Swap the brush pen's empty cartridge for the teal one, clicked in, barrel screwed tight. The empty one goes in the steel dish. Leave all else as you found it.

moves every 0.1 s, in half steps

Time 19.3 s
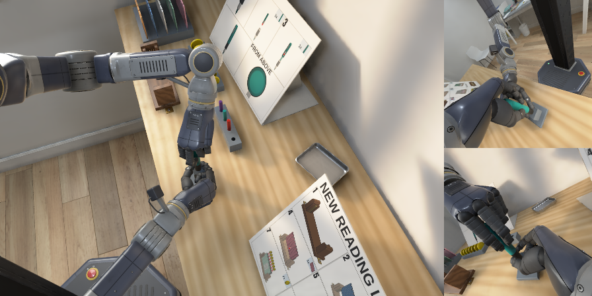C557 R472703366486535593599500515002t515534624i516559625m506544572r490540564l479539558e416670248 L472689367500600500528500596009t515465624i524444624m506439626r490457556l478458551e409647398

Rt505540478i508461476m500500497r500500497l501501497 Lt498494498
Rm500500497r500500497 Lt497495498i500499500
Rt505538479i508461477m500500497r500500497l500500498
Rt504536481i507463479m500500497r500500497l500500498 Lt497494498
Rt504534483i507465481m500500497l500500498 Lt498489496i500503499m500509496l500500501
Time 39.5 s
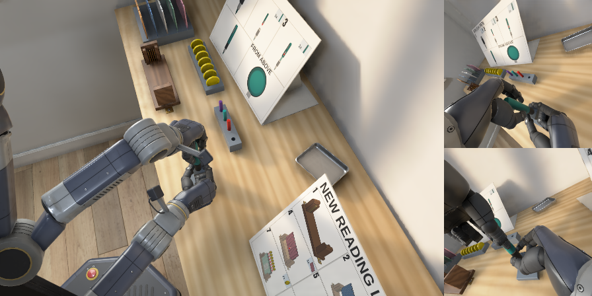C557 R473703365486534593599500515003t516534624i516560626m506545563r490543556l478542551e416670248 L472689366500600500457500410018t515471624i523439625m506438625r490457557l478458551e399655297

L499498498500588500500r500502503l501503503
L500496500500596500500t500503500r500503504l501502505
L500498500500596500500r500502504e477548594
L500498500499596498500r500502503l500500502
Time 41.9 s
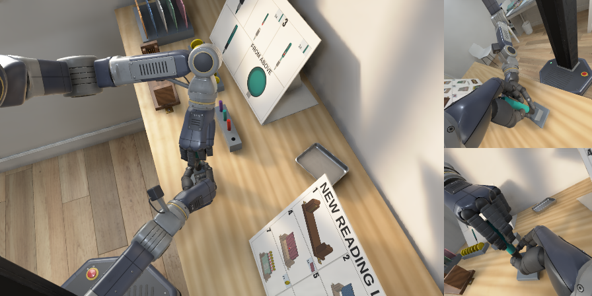C557 R473703365486534593599500515003t516534624i516559626m506545563r490543556l478542551e416670248 L473689366500600500522500598011t515465623i523441624m506439625r490460564l479461557e408649396

L497498500500430500500t502482493i499508497m500510496r500500497l501499498
L498500497502410499500t502479492i498510496m500511495l501499498
L498498497502406499500t503478491i498511496m500512495r500500497l500500498
L498498497500406500500t503475489i498512496m499513494l500500498
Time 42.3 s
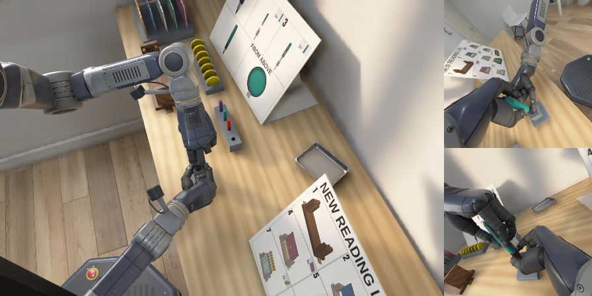C557 R473703365486535593599500515003t516534624i516560626m506545563r490543556l478542551e416670247 L472689366500600500462500592009t515464623i523441624m506439624r490460560l479460554e393658388

L499500498500406500500t503473487i498514495m499515493r500499497l500500498
L499500498500410500500t503471487i497516494m499517492l500499498
L498500497500420500500t503474489i497515494m500515493r500499498
L499500496503428500500t502478491i497513495m501512494r500499498l500499499
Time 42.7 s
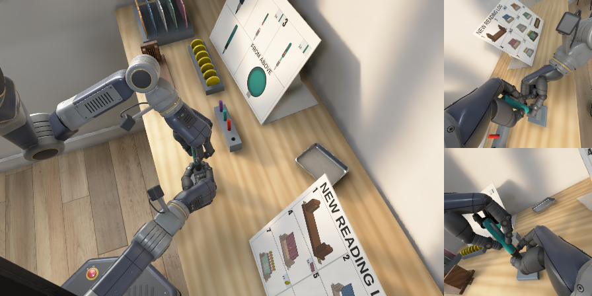C557 R473703366486535593599500515003t516534624i516560626m506545563r490543556l478542551e416670248 L472689366500600499412501548008t515464623i524442625m504441624r490459558l479459552e384669363

L502498499503442500500t502480493i498511496m502510496l500499499
L500498500502456499500t501483494i498509497m501508497r499499499e554504341
L499500498501462502500t501485495i498508497m500507497r499499499
L494504495502464503500t501488496i498506498m500506497r500498499e517486418
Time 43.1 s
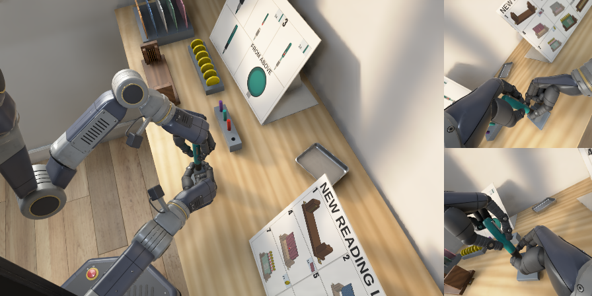C557 R473703365486534593599500515003t516535624i516560626m506545563r490543556l478542551e416670248 L473689366501600499401501511009t515465624i524442625m506440625r490458556l478458551e392671332

L494502499501460502500t500492498i499504499m500504498e500486440
L496502498501442502500t500495499i499503499e482486449
Rt503527489 L496502498501420502500e477482442
L496502498501408502500t501492498i499504499
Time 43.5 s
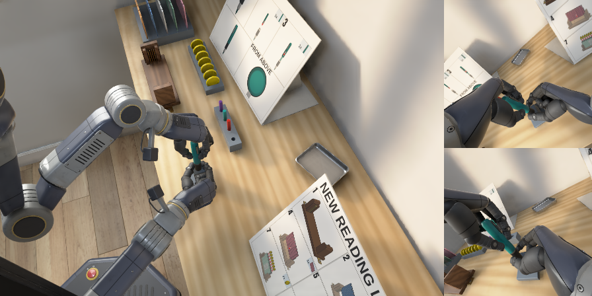C557 R472703366486535593599500515003t516534624i516560626m506545563r490543556l478542551e416670248 L472689366500600499406500466011t515466624i523442625m506440625r490457556l478458551e390668318

L498502497501406502500t501490497e517464418
L499502498501406502500t501488496i499505498m500505498
L500500500501408502500t501490497i499504498m500504498
L500500500503432500500t500497499i500501499m500502499
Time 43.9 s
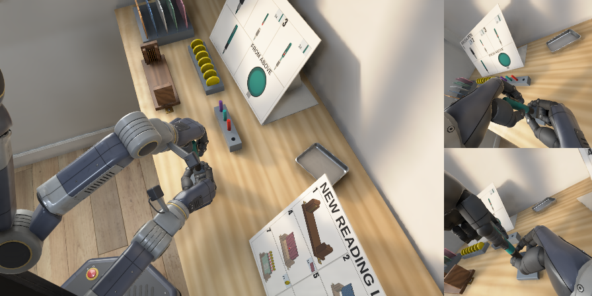C557 R472703366486535593599500515003t515534624i516559626m506545563r490543556l478542551e416670248 L472689366500600499451499413010t515466624i524442625m506440624r490456556l478458551e397659301

L498500501503462500500t500501500i500499500m500499500
Ri505471486 L496500501500488500500t500502500i500498500m500498500
L497500500500510500500t500503500i500496500m500496500
L499500498500544500500t500504500i500496500m500495500
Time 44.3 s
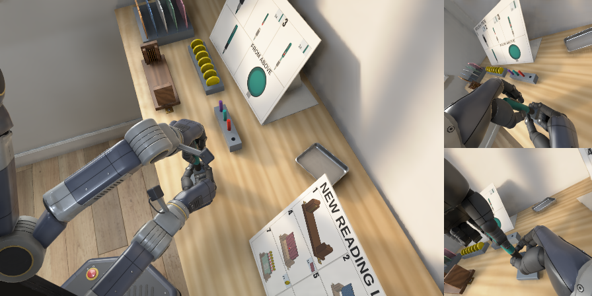C557 R472703365486535593599500515003t516534625i517559626m506545563r490543556l478542551e416670248 L472689366500600500462500407016t515470624i524440625m506438624r490456556l478458551e399657299

L499500498500576500500t500507500i500492501m500494501r500501502l500501501
L497498500500592500500t500506500r500502506l501502505
L500498500500596500500t500503500r500502504l500501504
L500498500499596498500i500498500m500499500r500502506l500501503e482538590
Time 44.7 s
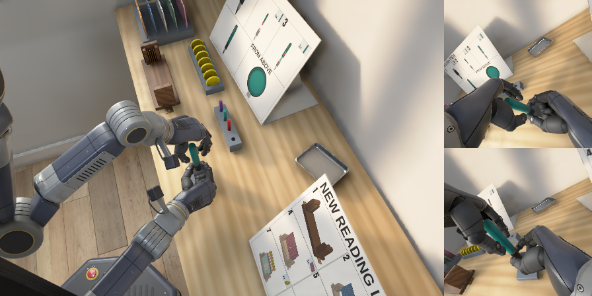C557 R472703365486534593599500515003t516534625i517559626m506545563r490543556l478542551e416670248 L472689366499600500415499448029t515476624i524432626m506432625r490459560l479460555e390666314

L500498497499596498500m500499500r500501505l500500502
L499496496499596498500r500501505
L498498497499596498500r500500502l500500502
L497498500499596498500r500500501
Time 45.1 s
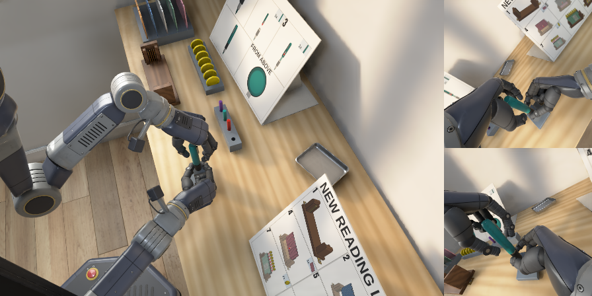C557 R473703365486534593599500515003t516534625i517559626m506545563r490543556l478542551e416670248 L473689366500600501402500518030t515476624i524431625m506431625r490460565l478460557e389672338

L497500500498596501500l500500502e499490667
L496500498498596501500
L494500499498596501500l501501502
L496498498498596501500l501500501
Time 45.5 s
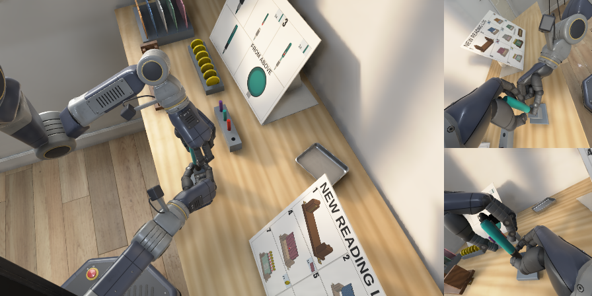C557 R473703365486535593599500515003t516534625i517559626m506545563r490543556l478542551e416670248 L473689366500600501438499579030t515476624i524431625m506431625r490460566l478461559e391667371

L498498497498596501500l501500501
L498500497498594501500
L499498498497590500500t500497500i500503500m500503500e567442570
L499498498499572498500t500490500i500505500m500505500e552442561
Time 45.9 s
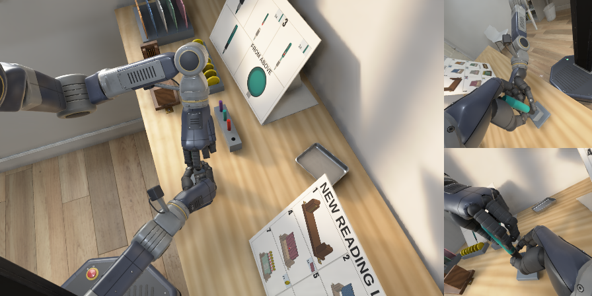C557 R473703365486535593599500515003t516534625i517559626m506545563r490543556l478542551e416670248 L473689366500600500506500600029t515475624i524432625m506432625r490460566l479461560e405656390

L497498500500548500500t500495500i500505500m500505500e536454543
L496498498500524500500t500495500i500505500m500505500
Lt500497500i500505500m500505500
Lt501489497i499505498m500505498r500500499l500500499
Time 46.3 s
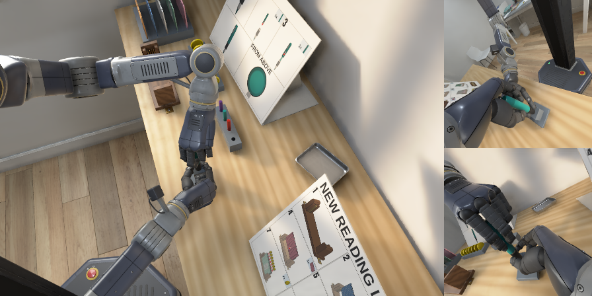C557 R473703365486534593599500515003t516534625i517559626m506545563r490543556l478542551e416670248 L473689366500600500528500596015t515468624i524438626m506439625r490460566l479461560e410650395

Lt503474490i498512496m499511495r500500497l500500497
Rt504527488i504472486 Lt502479492i498510496m500508495
L499498498500490500500t503479492i498511496m500509496r500500497l501500497e492492509
L499498498500474500500t503480492i498512496r500500497l501500498e478492514
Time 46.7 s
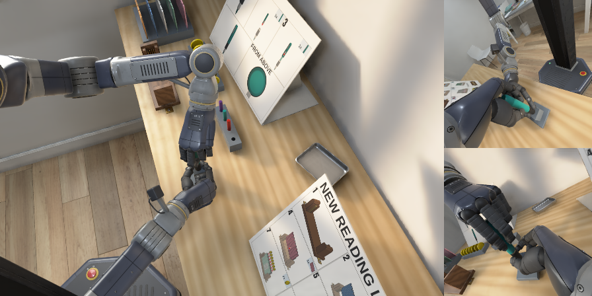C557 R473703365486534593599500515003t516534624i517559626m506545563r490543556l478542551e416670247 L473689366500600500525500597010t515464623i524439625m506440624r491460563l479461557e409649396

Rt505530487i506469484 L497498500500446500500l500500498
Rt505532485i506468482 L496498498500420500500r500500497l500500498
Rt505534484i506467482 L498498497500408500500e423548453
L499498498502406499500t503481492i498511496r499500497l500499498
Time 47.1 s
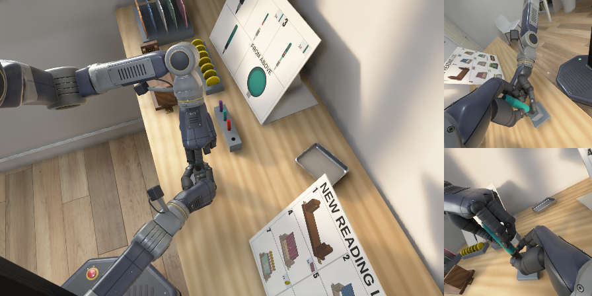C557 R473703365486535593599500515003t516534624i516559625m506545563r490543556l478542551e416670247 L472689366500600500472500596010t515464623i524439625m506440624r491460559l479460554e395656391

Ri507467482 L499498498502406499500t503482493r499499498l500499498e439558408
L499498498500406500500t502483493i498510496m499508496l500499498
L499498498500414500500r500499499
Rt505533485i507468483 L498500497501424502500t502483494r500499499l500499499
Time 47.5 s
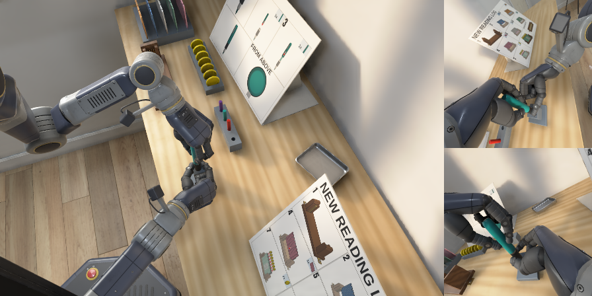C557 R473703366486534593599500515003t516534624i516559625m506545563r490543556l478542551e416670248 L472689366500600499417501555009t515464623i524439625m506441624r490459557l478459552e384668367

L499500498501432502500t503481492i497511496m500508496r500499499l500499499e517530348
L502498499502444499500t503480492i497512496m500509496r500499499e547516331
Rt505531486 L500498497503456500500t503479491r500498499
L496500495501460502500t503478491e525488399
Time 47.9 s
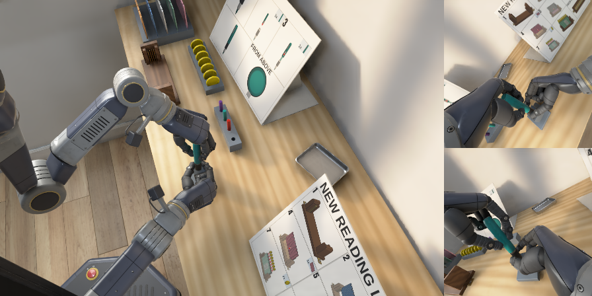C557 R473703366486534593599500515003t517534624i516559625m506545563r490543556l478542551e416670248 L473689367501600499401501514009t515464623i524439625m506441624r490458556l478458551e391671334

Rt503530486i506468483 L495500496501458502500t502479491i498513495e504486432
L494502499501442502500e486484443
L496502498501420502500t502480492
L498502497501408502500
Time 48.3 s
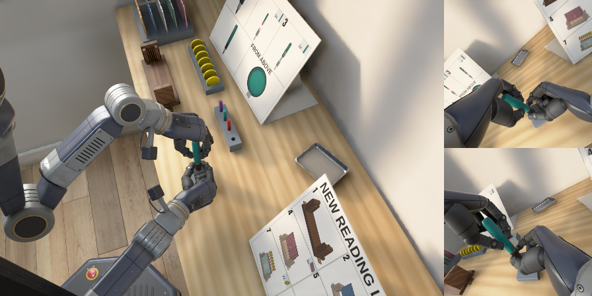C557 R473703366486535593599500515003t517534624i517559626m506545563r490543556l478542551e416670248 L472689367500600499405500468009t515464623i524439625m506441624r490457556l478458551e391667317

L499500496501406502500
L498502497501406502500
L499502498501408502500t501483493i498510496m500507497
L500500500503430500500t500493498i499504499m500503499
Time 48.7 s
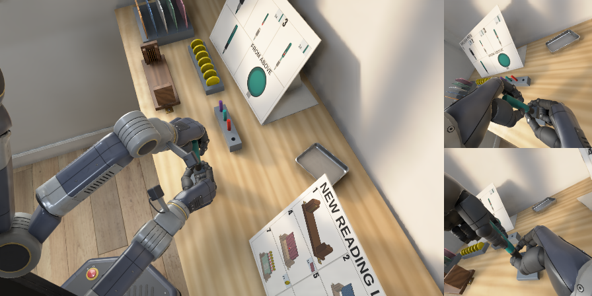C557 R473703366486535593599500515003t517534624i517559626m506545563r490543556l478542551e417670248 L472689366500600499449499414009t515464623i524440625m506441624r490457556l478458551e397657299

L502500499503460500500t500501500i500499500m500499500
Lt500501500i500498500m500498500
L497500500500506500500t501502500i500496500m500496500
L497500500500540500500t501502499i500496500m500496500
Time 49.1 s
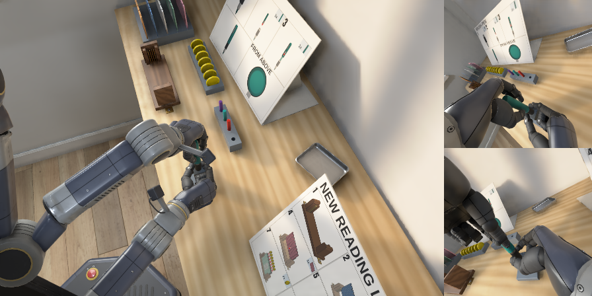C557 R473703366486535593599500515003t517534624i517559626m506545563r490543556l478542551e416670248 L473689366500600500463500407015t515468624i524437625m506439624r490457556l478458551e400654296

L497502500498574501500t500507500i500495501m500494501r500502504l501502502
L497500500500592500500t500508500m500495501r500501503l501503503
L497498500500596500500t499507501i500497500m501496501r500502507l500502505
L499496498499596498500t500503501
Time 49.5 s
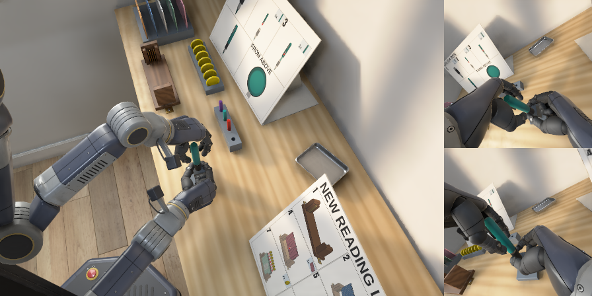C557 R473703365486534593599500515003t517534624i517559626m506545563r490543556l478542551e416670248 L472689366499600500416499446028t515476624i524432625m506433625r490459560l479461554e391664311

L499496498499596498500t500500501r500500504l500500503e490542607
L499498498499596498500m500499500r500500502
L498500497500598500500t500499500r500500502l501500502
L498498497500598500500
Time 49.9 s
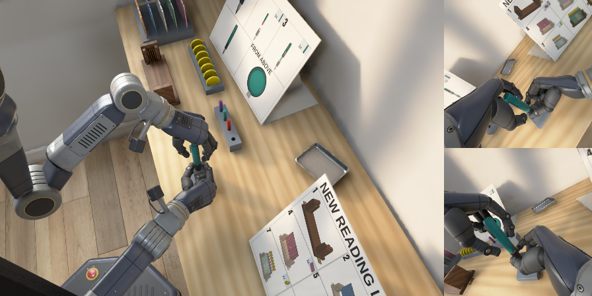C557 R473703365486534593599500515003t517534624i517559626m506545563r490543556l478542551e416670248 L473689366500600501401500516030t515476625i524431625m506431625r490459565l479461558e389672338

L498498497497596500500r500500502l500500502e500492659
L497500500497596500500
L497498500498596501500l500500501e524460644
Rt503529487i505469484 L496498498498594501500
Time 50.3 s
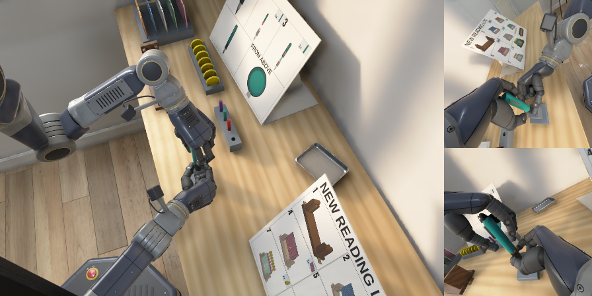C557 R473703365486535593599500515003t517534624i517559625m506545563r490543556l478542551e416670248 L473689366500600501437499578030t515475625i524431625m506431625r490459566l478461559e391667371

Rt502522492i504476489m500500499r500500499l500501499 L498500497498594501500
Rt501514496i502483494 L498500497498596501500
Rt501515495i503482493 L499498498500594500500e568442572
Rt502515495i503484494 L499496498499574498500e555444561
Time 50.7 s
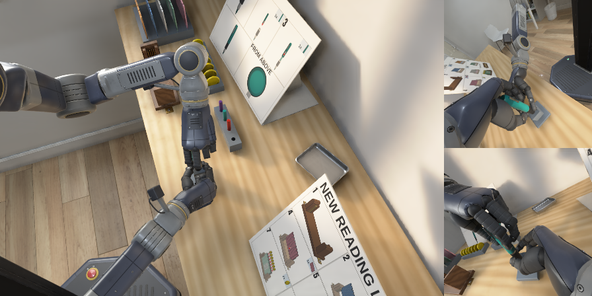C557 R473703365486534593599500515004t516533625i516559625m506545562r490543555l478543550e416670248 L473689366500600501505499600030t515475625i524431625m506431625r490459566l479461560e405656390

L497496500497548500500e538454544
Rt502517495i503483494 L496498498500524500500
Rt501518494i503482493 L496498498500508500500
hold
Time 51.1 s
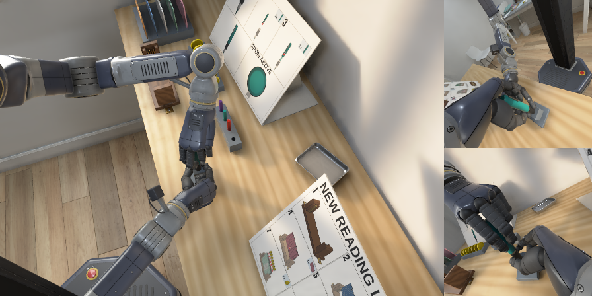C557 R473703365486535593599500515004t516533625i516559626m506545562r490543555l478543550e416670248 L473689366500600500528500596030t515475625i524431625m506431625r490459566l479461560e409650395

Rr500500501l501499501
hold
L498500497e500492507
L495500494t500497500i499501501m500502501e500490510
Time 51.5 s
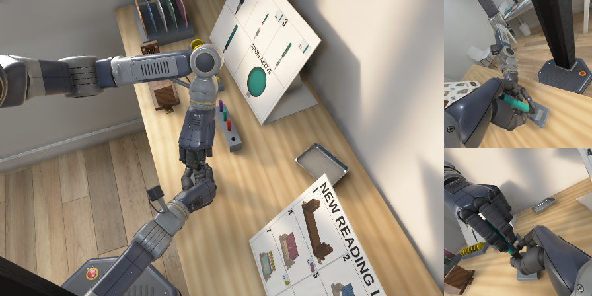C557 R473703365486534593599500515004t516533625i516559626m506545562r490543556l478542551e416670248 L472689366500600500528501596030t515475625i524431625m506431625r490459566l479461560e409649396

L495498494t500494500i499509501m500509501e499494506
Li500507500m500505500
Lt500495500i500507500m500506500
Lt500495500
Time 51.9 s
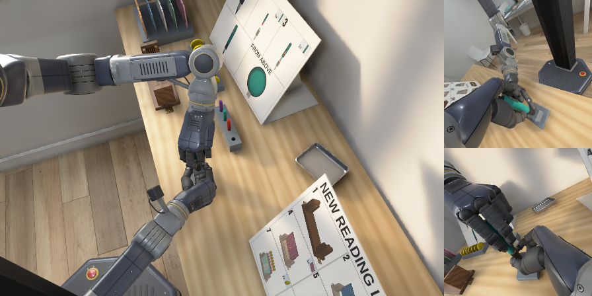C557 R473703365486534593599500515004t516533625i516559626m506545562r490543556l478542551e416670248 L472689366500600500528500596017t515470625i524439626m506438626r490459566l479461560e409648397

L499498498t500498499i500502499m500502499r500500499
Lt500494498i499504498m500504498r500500498l500500499
Lt501490497i499506498m500506497r500500497l501500497
Lt501489497r500500497
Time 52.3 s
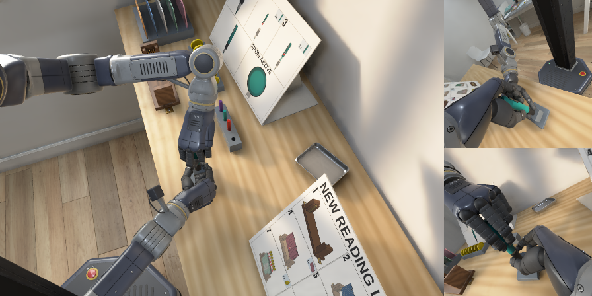C557 R473703365486534593599500515004t516533625i516559626m506545562r490543556l478542551e416670248 L472689366500600500528500596012t515467624i523441625m506440625r490459565l479461558e409648397

L498498497500492500500r500500497l501499497
L498498497500478500500t500493498i500503499m500504498r500500497l501500497
L498500497502450499500r500500497l500500498
L498500497502420499500r500500497l500500498
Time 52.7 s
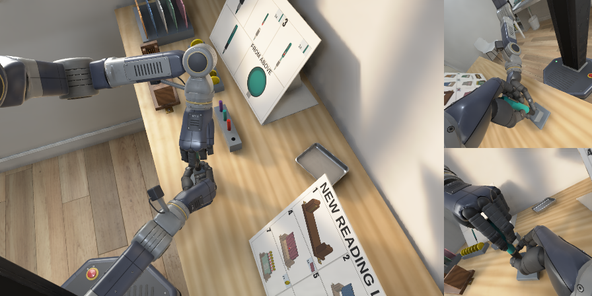C557 R473703365486535593599500515004t516533625i516559626m506545562r490543556l478542551e416670248 L472689366500600500508500600012t515467624i524442625m507439625r490459561l479461555e404652394

L496498498500406500500r500500497l500499498e422550448
L498498497500404500500
L499498496500404500500t502491497i499503499m499505498r499499498l500499498
L499498498500404500500t503490497m499506498
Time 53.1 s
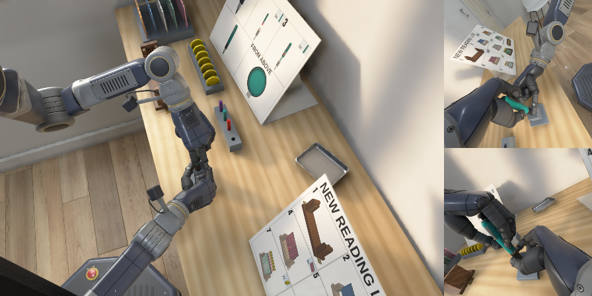C557 R472703365486535593599500515004t516533625i516559626m506545562r490543556l478542551e416670248 L472689365500600500440500580012t515467624i524442625m507439625r490459558l479460552e388663379

L499498498500422500500i499504499l500499499
L499498498500446500500r500499499l500499499
L499500498501458502500t500490497e499518428
L499500498503460500500r500499499
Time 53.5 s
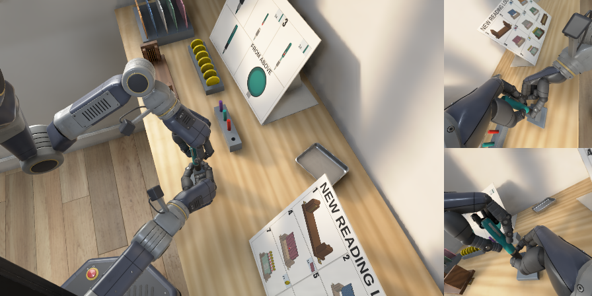C557 R473703365486534593599500515004t516533625i516559626m506545562r490543556l478542551e416670248 L472689366500600499410500543011t517467624i524441625m506440625r490458557l478458551e384670358

L499498498502460499500
L500496497500456500500e549500352
L499498496501454502500e536486377
Rt503519493i503480492 L495502496502452503500e509482414
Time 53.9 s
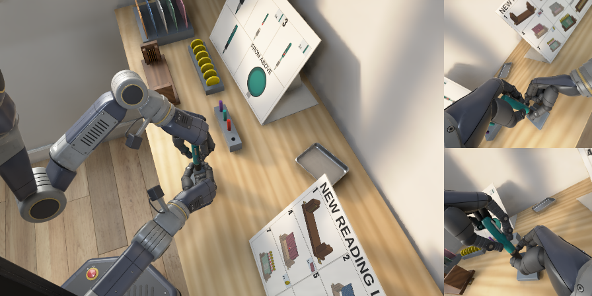C557 R473703365486534593599500515004t516533625i516559626m506545562r490543556l478542551e416670248 L473688366501600499401501510011t517466624i524441625m506440625r490458556l478458551e393670329

Rt503523491i504477490 L493502498501446502500e488484440
Rt503527489i504474487 L496500498500430500500t499491497r500499499e481480437
Rt504530487i506471485 L497500500501418502500
Rt505533484i507467482 L499500498503434500500
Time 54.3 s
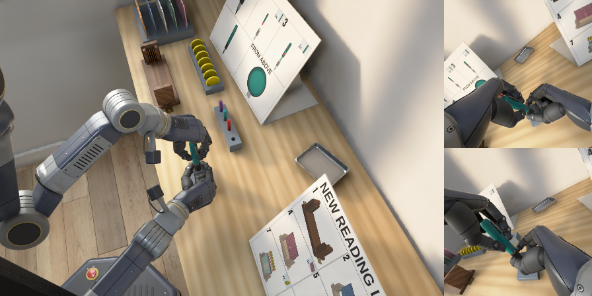C557 R472703366486535593599500515003t516534624i516559625m506545562r490543556l478542551e416670248 L472689366500600499409499459011t516466624i524442625m506440625r490457556l478458551e390665314

Rt505538481i507464479 L499500498503460500500
Ri508463478 L498498497501476502500
Ri508464479 L497496500500484500500
Rt505536482i507465480 L497496500500490500500
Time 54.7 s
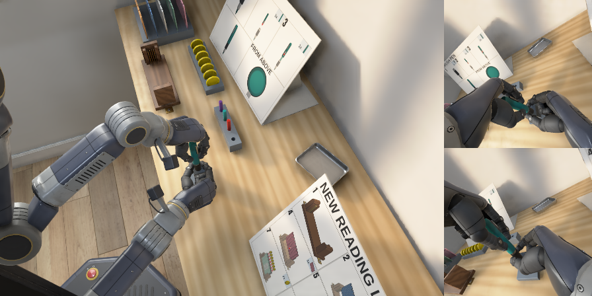C557 R473703366486534593599500515003t516534624i516558625m506545562r490543556l478542551e416670248 L472689366500600499420500439011t516467624i524442625m506440625r490457556l478458551e391662307

Rt505534483i507467481 L498496497
Rt505533485i507468483 L498496497500498500500t498490497
Rt504532485i506469483
Rt504531486i506469484
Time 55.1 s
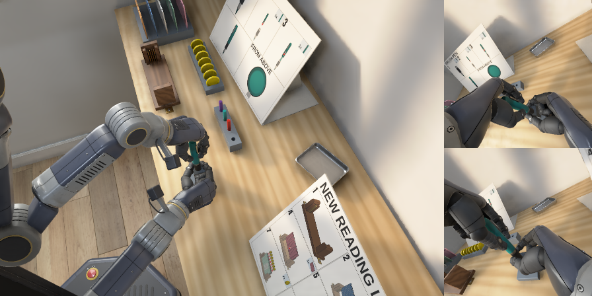C557 R473703366486534593599500515003t516534624i516558625m506545562r490543556l478542551e416670248 L472688365500600499422500437011t516467624i524442625m506440625r490457556l478458551e392662307

Ri506470484
Rt504530487i506470485
Ri506471485 Le489512523
Le477524547
